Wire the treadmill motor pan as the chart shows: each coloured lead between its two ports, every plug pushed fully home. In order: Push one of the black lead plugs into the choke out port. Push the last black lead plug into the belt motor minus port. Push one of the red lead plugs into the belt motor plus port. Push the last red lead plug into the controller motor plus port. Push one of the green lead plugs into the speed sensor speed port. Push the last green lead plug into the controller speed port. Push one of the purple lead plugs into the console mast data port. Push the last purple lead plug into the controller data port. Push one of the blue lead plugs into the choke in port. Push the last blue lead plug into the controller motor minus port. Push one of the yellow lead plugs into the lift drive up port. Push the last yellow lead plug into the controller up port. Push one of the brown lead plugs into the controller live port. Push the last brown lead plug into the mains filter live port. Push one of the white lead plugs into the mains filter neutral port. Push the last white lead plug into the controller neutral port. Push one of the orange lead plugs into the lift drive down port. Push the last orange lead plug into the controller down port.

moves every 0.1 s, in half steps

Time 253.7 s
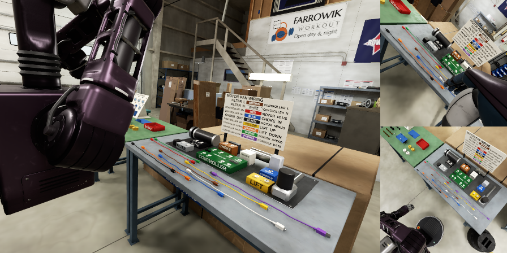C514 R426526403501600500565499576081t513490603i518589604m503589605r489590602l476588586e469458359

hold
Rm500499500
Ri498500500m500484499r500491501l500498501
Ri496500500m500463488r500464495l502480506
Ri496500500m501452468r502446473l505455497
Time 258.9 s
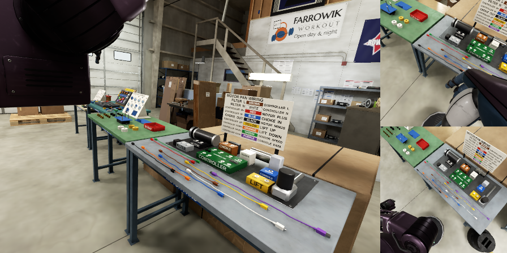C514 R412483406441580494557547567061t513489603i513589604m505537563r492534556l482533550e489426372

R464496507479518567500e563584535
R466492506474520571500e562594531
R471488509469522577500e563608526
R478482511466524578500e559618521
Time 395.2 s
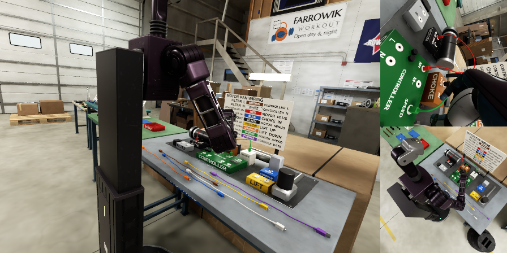C514 R561573502546588513474499597015t512520604i513559605m506536560r491533554l482533549e535548411

R493450471492526530500m500500502r500501501l500500501e517490501
R495462456495526531500m500500502l500500501e530480474
R495474445497528530500e538472453
R495488439499528530500e535468439
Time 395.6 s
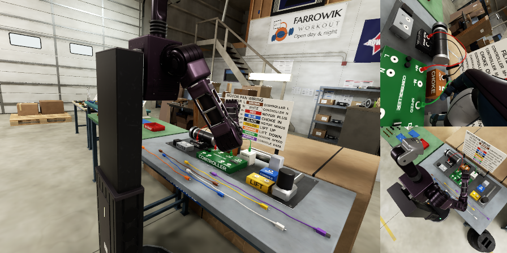C514 R560565493528596503493499600015t512520604i513559605m505536562r491533555l482533550e539545407

R495496437499528530500r500500501e531464432
R495502439499526530500e528460428
R495504439501526531500e522458424
R495506437503528530500e506466425
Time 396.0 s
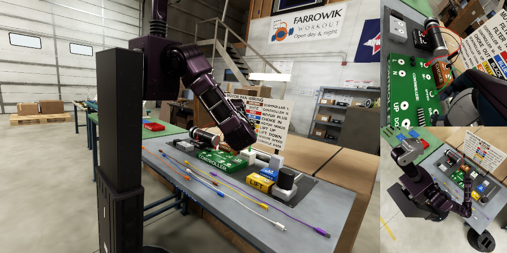C514 R558566480508600500513499599015t512520604i513559605m505536562r491533556l482533550e545537393

R495506437505528530500
R495506437507528529500
R494504435509526529500
R494508435509526529500
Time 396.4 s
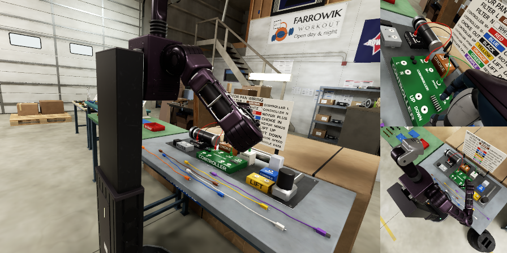C514 R557567466487599506532499595015t512520604i513559605m505536562r491533556l482533550e542532377

R495512437511528528500
R496520440513528527500
R495528445512526526500
R495542451514526525500
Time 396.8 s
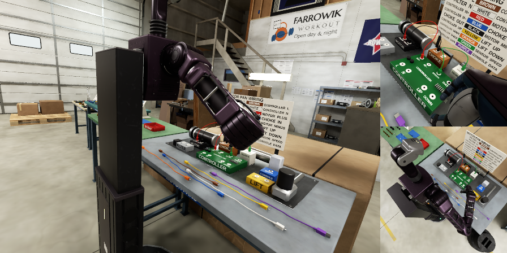C514 R556570454471594518550499587015t512520604i513559605m505536562r491533556l482533550e535525363

R496554459517528526500
R498564473517528526500
R498566486518528524500
R499568496519528521500
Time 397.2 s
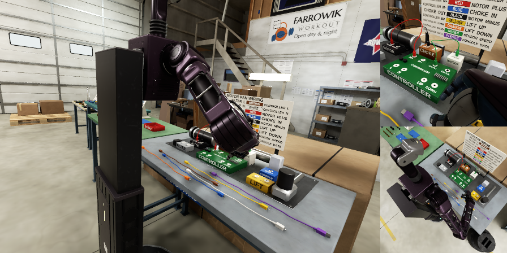C514 R555582448460584536566499575015t512520604i513559605m505536562r491533556l482533550e527526359

R500562500516524518500
R501540502510516512500
hold
hold
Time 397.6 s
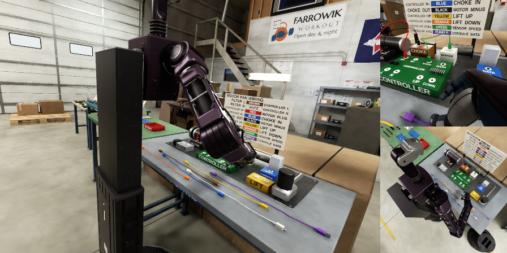C514 R555590448457577548574500567015t512520604i513559605m505536562r491533556l482533550e522532361

R499500503
hold
R490512514
R473532534502498499500
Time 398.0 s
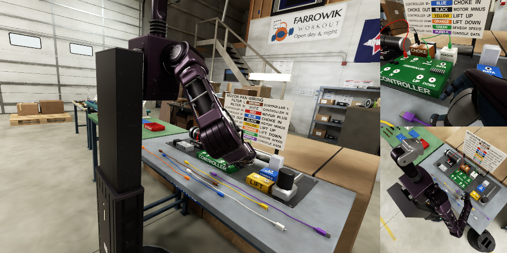C514 R554591449457577547574500567015t512520604i513559605m505536562r491533556l482533550e522532362

R457552551
R448564560501498502500
R450566555501498502500
R463560541500498500500
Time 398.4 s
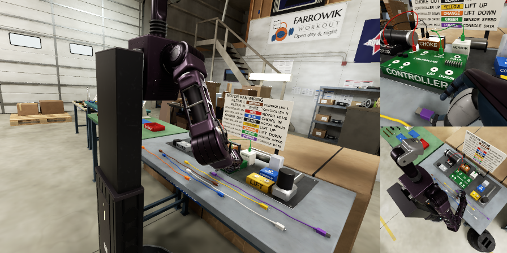C514 R545603460456576548573499568015t512520604i513559605m505536562r491533556l482533550e517542371

R477548526
R488536516
R494522508
R497510505
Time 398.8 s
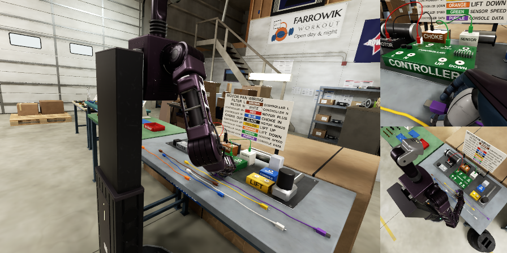C514 R542611463456576548573499569015t512520604i513559605m505536562r491533556l482533550e515547377

hold
hold
hold
Rt500504500i500495500
R500500500
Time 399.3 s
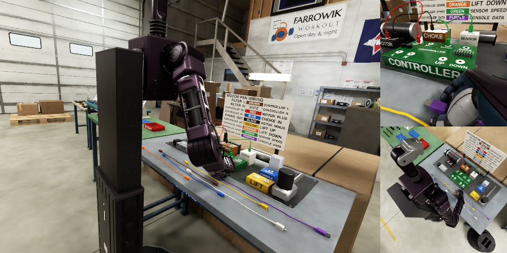C514 R542611464456576548573499569014t513521604i513558605m505536562r491533556l482533550e515547377

Rt500504500i500495500
Rt500504500i500495500
Ri500495500
Rt500503500i500495500
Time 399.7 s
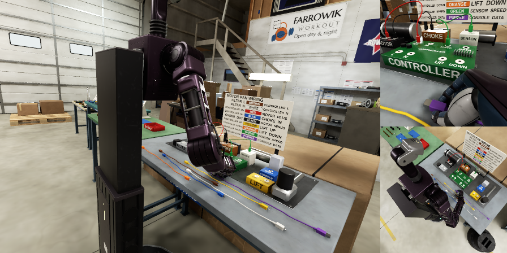C514 R542611463456576548573499568006t513525604i513552606m505536562r491533556l482533550e515547377

Rt500504500
Rt500503499i501496498r500500499
Rt501508498i502491497m500500498r500500498l500500498
Rt501512496i502488495m500500497r500500497l501500498
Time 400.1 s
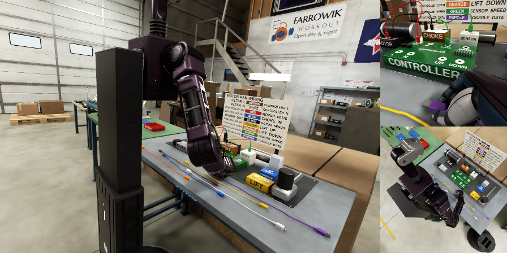C514 R542611463456576548573499569005t513526604i513550605m505536562r491533555l482533550e515547377

hold
Rt501512496m500500497r500500498l501501498
Rm500500497r500500498
Rr500500498l500500498
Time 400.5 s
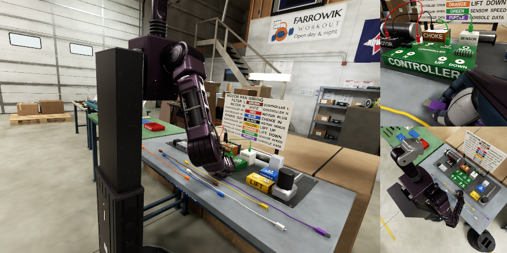C514 R542611463456576548573499568004t513527604i513549605m506537558r492533552l482534547e515547377

Rm500500497r500500498l500500498
hold
Rm500500497r500500498l500500498
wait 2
R501472502497500499500m500501498r500501499l500501499e498494488
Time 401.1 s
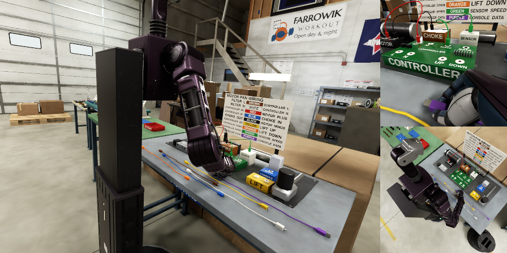C514 R542611463456576548573499568004t513527604i513550605m506537554r492533549l482533544e515547377

R499444503494498495500e493490477
R497422503486498488500e478492476
R499414503479500479500e464500486
R506410500473502473500r500501499l500501499
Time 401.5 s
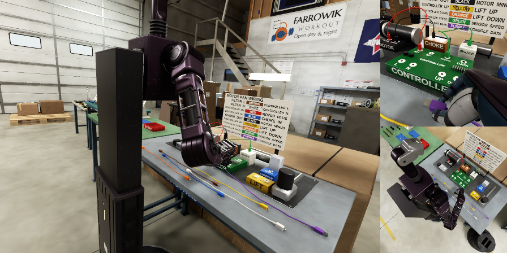C514 R542595463464585538572499569004t513527604i513550605m506538553r492534548l482534544e510546373

R518412497471502474500
R537422492471502474500
R555434489473500473500
R571452484473500473500r500501499
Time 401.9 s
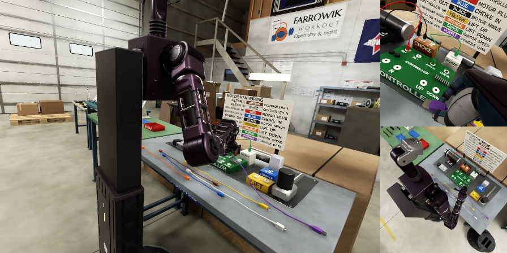C514 R551580460482596521573499568004t513527604i513550605m506538553r492535548l481535543e512546375

R578466482471500474500
R581478483471500474500
R583484483471500474500
R583486483471500475500
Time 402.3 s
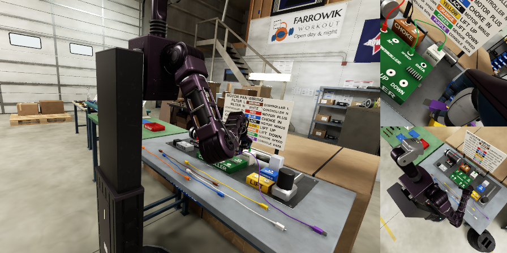C514 R569576455500600501573499568004t513527604i513550605m506538553r492536547l481535543e524544378

R584484482473500475500
R586484486473500473500
R587486490471502474500
R585488505471502474500
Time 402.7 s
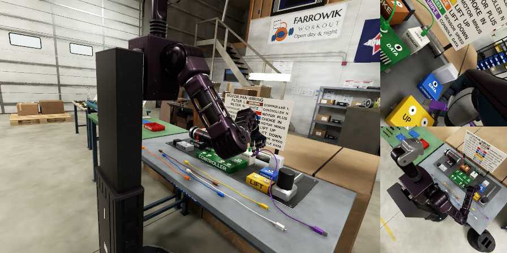C514 R587573452518597481574500568004t513527604i513550605m506538553r492536547l481535543e534541383

R583488518472502471500
R577492532476502470500
R570496543478502469500
R560502552483502466500
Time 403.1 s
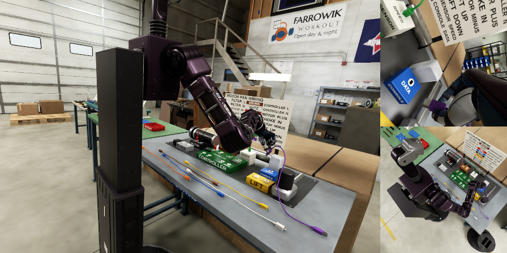C514 R604572458536586465574496567004t513527604i513550605m506538553r492536547l481535543e541541396

R550512558486502462500
R541526556488502462500
R532542549489504464500
R517564534489504466500
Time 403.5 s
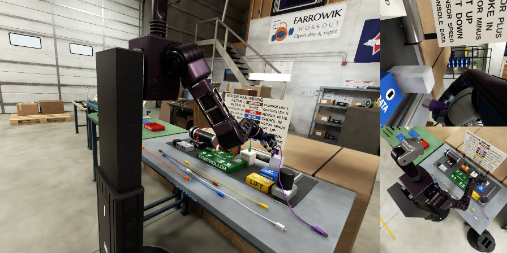C514 R613577467554571456574484565004t513527604i513550605m506538553r492536547l481535543e541544410

R505582522489504472500
R497580509493500483500
R495562504
R496536499
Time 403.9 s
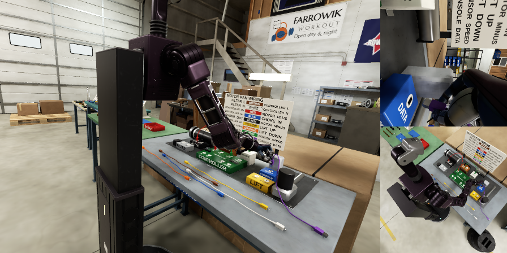C514 R614591469561563452573479566004t513527604i513550605m506538553r492536547l481535543e537546419

hold
hold
hold
R496500501
hold
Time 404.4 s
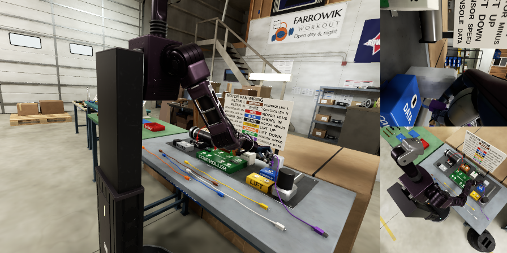C514 R614592469561563453572479566004t513527604i513550605m506538553r492536547l481535543e537547419

hold
hold
hold
R498504501499502503500
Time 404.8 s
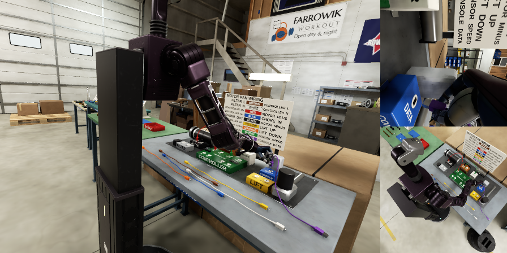C514 R614592469561564453572479566004t513527604i513550605m506538553r492536547l481535543e537547419

R503510501497504503500
R505512503495504506500
R505510503495504506500
R503510501
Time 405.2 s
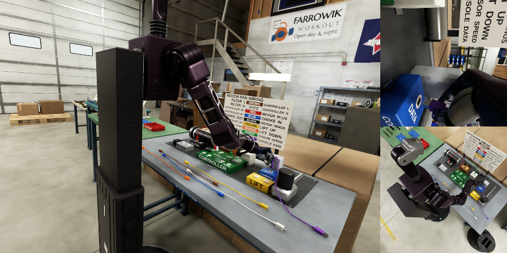C514 R615594469558564450575483564004t513527604i513550605m506538553r492536547l481535543e537546423

R501512502
R498512501
R498512501
R498508501
